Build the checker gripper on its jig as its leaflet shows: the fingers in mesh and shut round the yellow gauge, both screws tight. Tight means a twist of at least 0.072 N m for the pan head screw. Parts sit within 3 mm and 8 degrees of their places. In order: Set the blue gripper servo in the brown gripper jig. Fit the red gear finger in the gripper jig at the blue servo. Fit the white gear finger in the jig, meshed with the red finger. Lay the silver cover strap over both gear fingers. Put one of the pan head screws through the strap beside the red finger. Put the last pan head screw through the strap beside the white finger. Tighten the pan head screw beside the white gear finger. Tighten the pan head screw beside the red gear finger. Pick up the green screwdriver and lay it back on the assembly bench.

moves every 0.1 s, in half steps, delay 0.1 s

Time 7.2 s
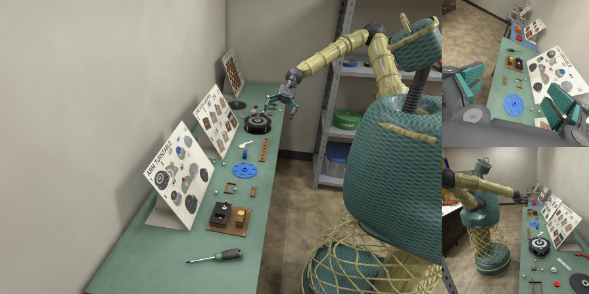C532 R561648553457546422410481539112e691583641

hold
B503500506
B510500520
R496502499 B519501537
B526501552
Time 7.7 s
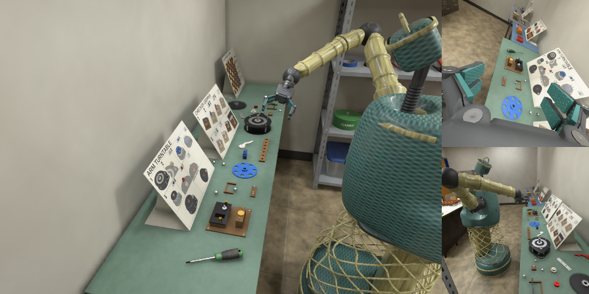C532 R554648548461546420408481534112e678583644

R494502498 B530502559
B531502560
R498500496 B528501553
B521501541
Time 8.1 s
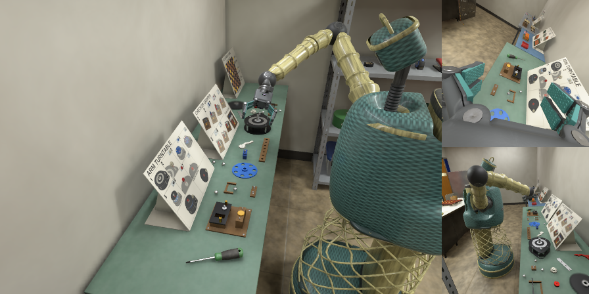C532 R533649535474546415404481519112e646583648

R506498499 B512500525
hold
R506496502
hold
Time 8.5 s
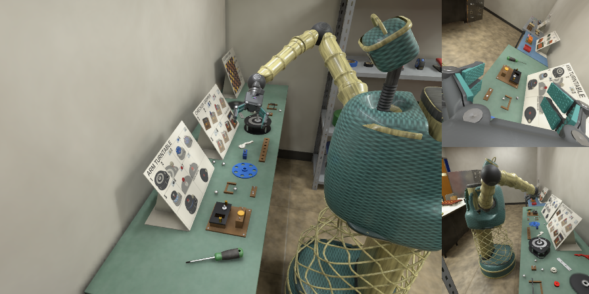C532 R527648529479546414403481513112e628583649

hold
hold
hold
hold
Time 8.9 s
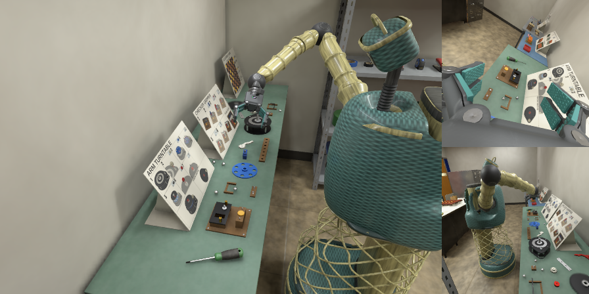C532 R527648529479546414403481513112e628583649

R498508499e500508500
R500524500e500524500
R500538500e500538500
R500548500e499546502
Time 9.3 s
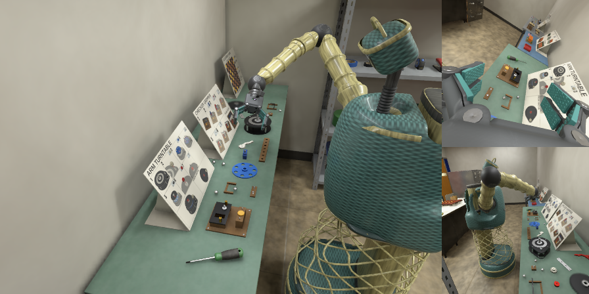C532 R527652529479546414403481513112e628585649

R500554497e496548502
R501550498e496546502
R500540500e500540500
R500536500e501538498
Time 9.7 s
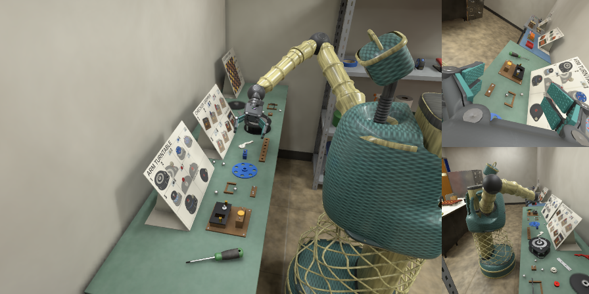C532 R527664529479546414403481513112e627597649

R498540499e500540500
R498540499e500540500
R500534500e503538500
R501524498e507532498
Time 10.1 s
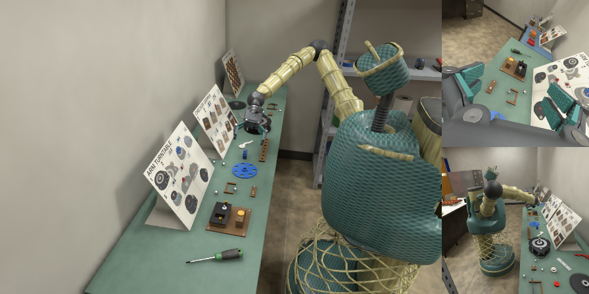C532 R526671529479546414403481513112e627604649

hold
hold
hold
hold
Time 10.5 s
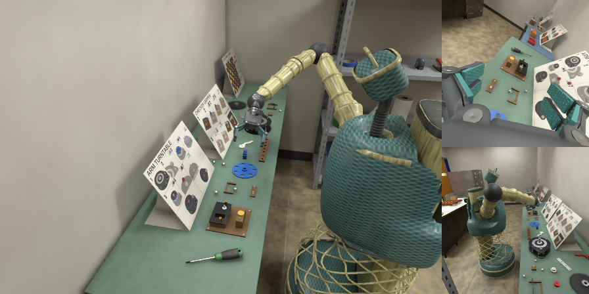C532 R527673529479546414403481513112e628608649

hold
R500504507505496506460
R501508516515490514460
R500512523523484523460
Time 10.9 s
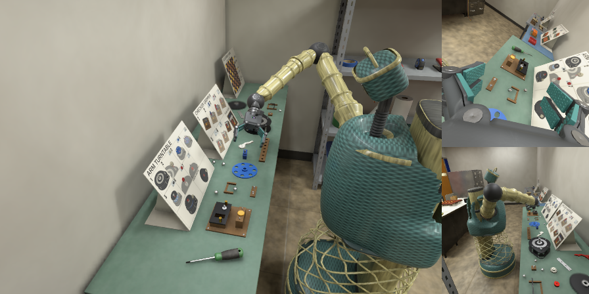C532 R526674530480548415403478511104e628608649

R499516527531476531460
R499518534538468536464
R499518537541464539500
R499518534543458540500e503468477
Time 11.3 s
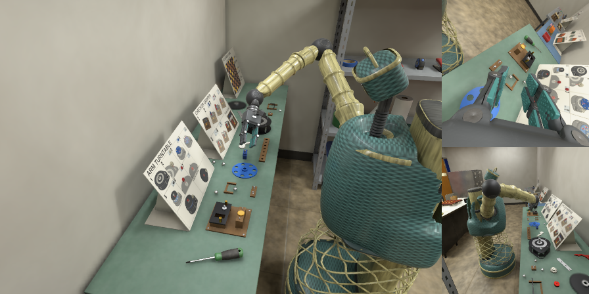C532 R527678538482565426414453480036e630600644

R500518533545456537500e497470478
R500518533545452534500e494470475
R499516532543450533500
R499516532542448527500
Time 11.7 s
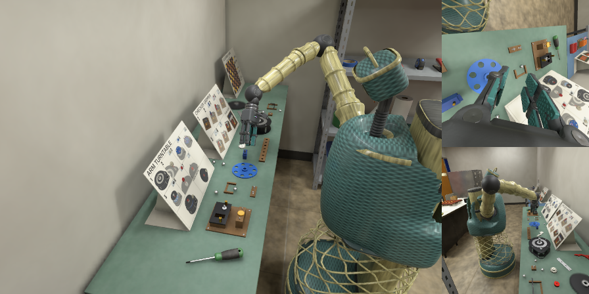C532 R527681544486580441439446442036e630596641

R499514532542446524500
R498514529540444520500
R501514528539442517500e479484479
R501514528539440515500e475486481
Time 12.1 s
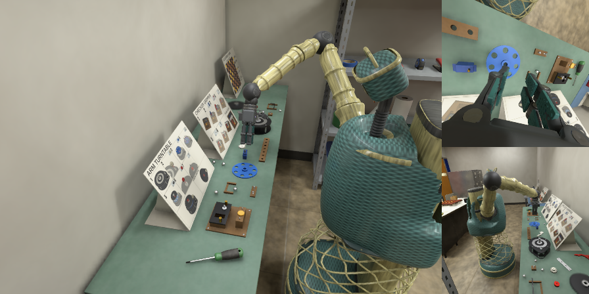C532 R527685551491592462478461411036e627591636

R500514530539438512500e474486478
R500514530538438506500e471486475
R498514529536438502500
R498514529536436499500
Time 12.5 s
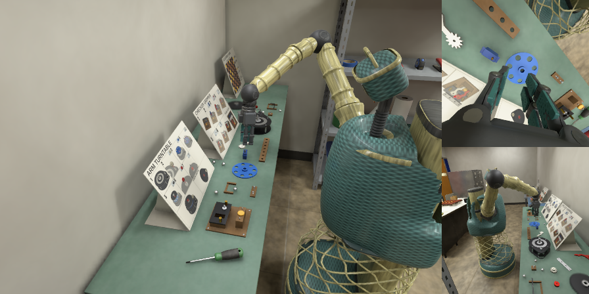C532 R527688558496599485523487404036e622589632

R500514530534436495500
R501514531534436491500e466494479
R502516534532436487500
R500518533531436483500
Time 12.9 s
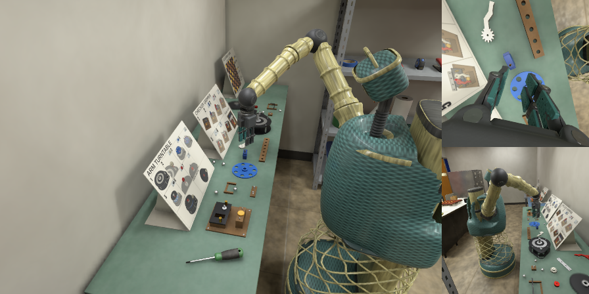C532 R527691566502599512570507429036e613587626

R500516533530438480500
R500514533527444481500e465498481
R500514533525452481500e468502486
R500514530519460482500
